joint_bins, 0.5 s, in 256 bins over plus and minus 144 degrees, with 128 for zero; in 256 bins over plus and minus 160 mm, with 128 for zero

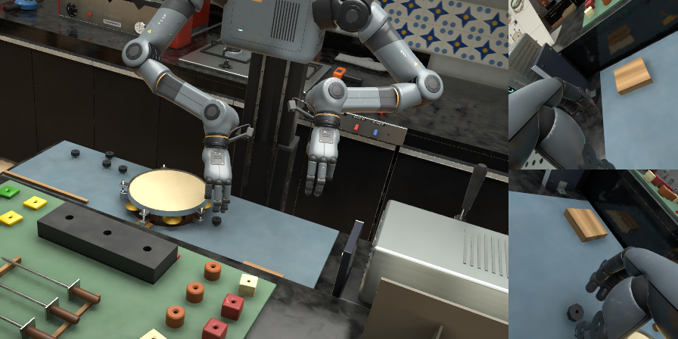R joints 31 30 -71 101 7 -60 59, 487 34 79, -1 0 -100, 91 42 -1, 39, tips 16 18 124, 26 74 125, 6 73 125, -13 40 67. L joints -6 57 -32 135 4 -77 71, 444 251 183, 2 2 -100, -96 -27 -3, 64, tips 16 -6 124, 27 -87 125, 6 -87 124, -13 -41 67. Torso joints 938. Base. Camera 1590 374 815, -85 -20 -48, -30 94 14

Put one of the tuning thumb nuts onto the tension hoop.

129 127 126 124 129 133 125 92 128 130 128 128 127 128 128 127 128 128 129 128 128 128 128 128 128 128 128 171 128 128 128 128 128 128 128 128 128 128 128 128 128 128 128 128
